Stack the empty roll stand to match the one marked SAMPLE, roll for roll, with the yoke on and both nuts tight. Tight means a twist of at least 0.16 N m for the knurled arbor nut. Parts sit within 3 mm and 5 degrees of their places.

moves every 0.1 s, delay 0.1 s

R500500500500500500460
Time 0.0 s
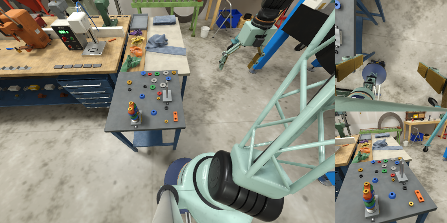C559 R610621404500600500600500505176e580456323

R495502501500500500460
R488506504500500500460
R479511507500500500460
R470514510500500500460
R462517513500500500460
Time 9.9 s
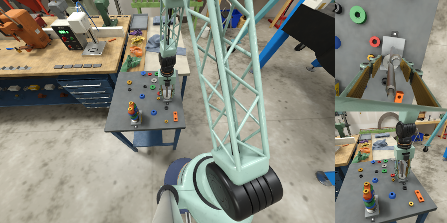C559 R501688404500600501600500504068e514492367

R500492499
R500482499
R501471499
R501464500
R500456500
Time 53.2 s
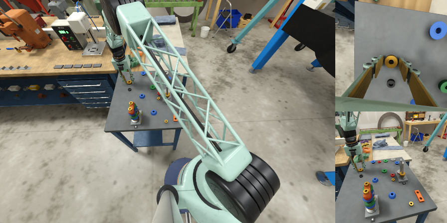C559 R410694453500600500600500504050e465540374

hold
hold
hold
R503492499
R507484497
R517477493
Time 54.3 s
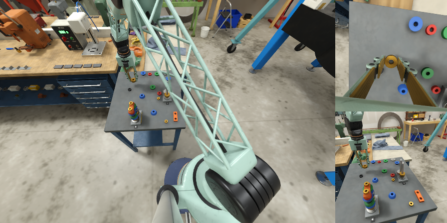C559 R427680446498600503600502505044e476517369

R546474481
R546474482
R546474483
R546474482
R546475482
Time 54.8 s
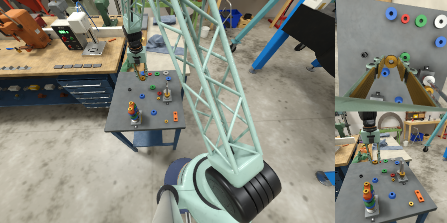C559 R452666436498600502600502505044e493496361

R546474482
R545474482
R544475481
R545475482
R544476483
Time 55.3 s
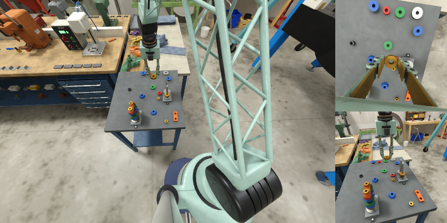C559 R477652425498600502600502504044e509479351

R541482484
R537490486
R529501489
R521508493
R510512498
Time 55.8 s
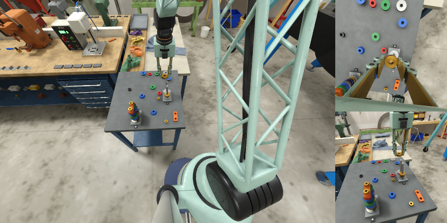C559 R498644416498600501600501504044e522469344

R504510499
R501505500
R500501500
hold
hold
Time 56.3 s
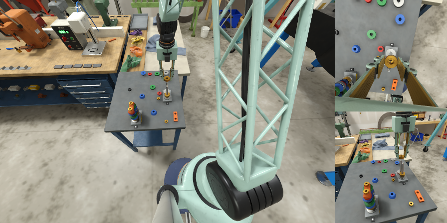C559 R501649416500600500600500505044e523471346

R499502500
R499505500
R499508500
R499508500
R500509500
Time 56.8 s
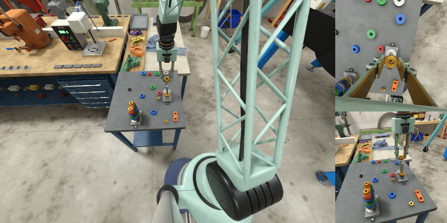C559 R500651415500600500600500504044e522472348

R500510500
R500512500
R499515500
R500522501
R499528501
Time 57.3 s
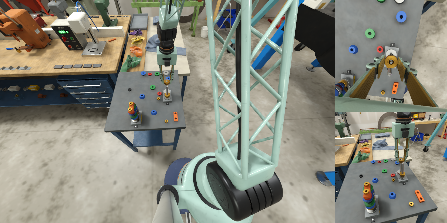C559 R500658415500600500600500504044e521475352

R499532500
R499534500
R499532500
R499527500
R499519500
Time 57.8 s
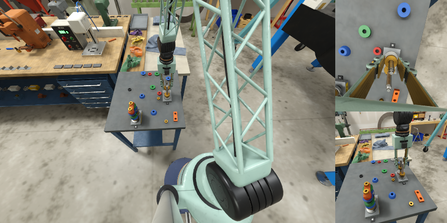C559 R500675415500600500600500504044e517486363

R499513500
R499506500
R499503500500500501515
R499501500500500501510
hold
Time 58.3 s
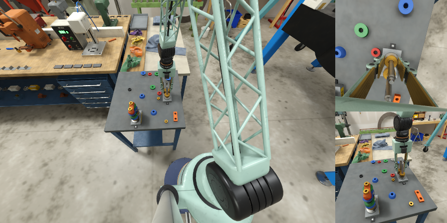C559 R500682416500600500600500505044e516491367

hold
R501500500
hold
hold
hold
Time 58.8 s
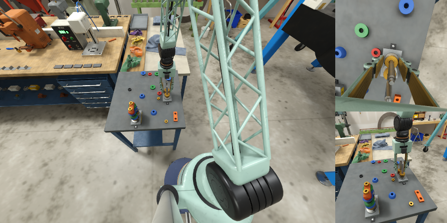C559 R500682416500600500600500504054e516491367

R500492500
R500482500
R500472499
R500465499
R500458500
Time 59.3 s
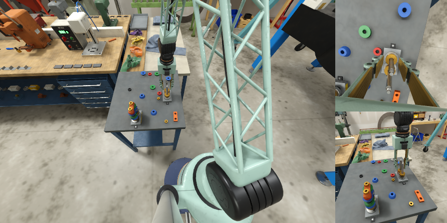C559 R500673415499600501600501504054e518486362

R500454500
R499457497
R496463492
R489470481
R483477469
